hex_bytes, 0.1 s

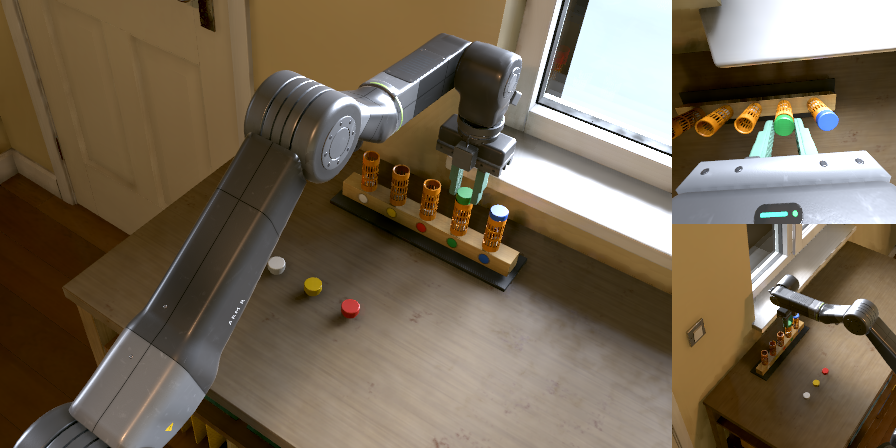R 237 808 903, 0 100 0, 81 0 -58, 28. Base. Camera 940, 2 70 71, 100 -3 0

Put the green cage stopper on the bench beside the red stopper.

7FF7FF7E4800800800C8D800800800
